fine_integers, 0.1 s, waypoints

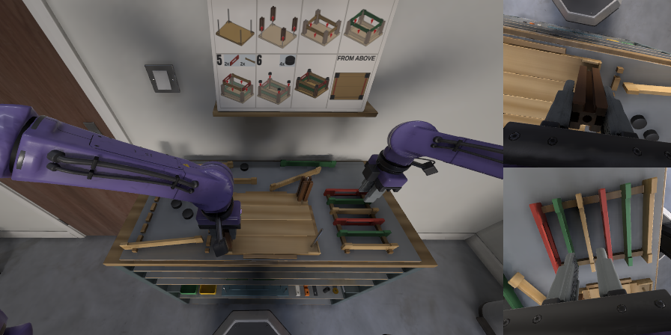R 451 -360 132, 0 0 -100, -100 2 0, 26. L 341 68 115, 0 -1 -100, 1 100 -1, 36. Base. Camera 131 0 591, 69 -1 -72, -1 -100 0
45118,-35973,13201,-21954,22469,2,2636,34137,6819,11471,233,31404,-124,3556,0,0,0

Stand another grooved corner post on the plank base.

45184,-35962,13157,-21896,22496,49,2636,34144,6794,9711,332,31457,-212,0,-2,0,6
